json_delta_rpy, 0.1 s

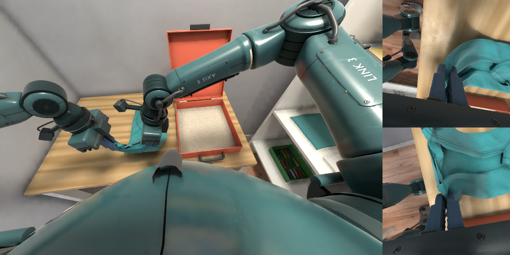R 345 104 156, 0 33 -94, 100 0 0, 5. L 346 221 154, 0 -18 -98, 100 0 0, 5. Base. Camera 103 -10 534, 60 -8 -80, -13 -99 0

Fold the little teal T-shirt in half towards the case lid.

{"right": {"position": {"x": 4.5, "y": -0.1, "z": 1.6}, "grip": 0.04}, "left": {"position": {"x": 4.4, "y": -0.2, "z": 1.5}, "grip": 0.06}}
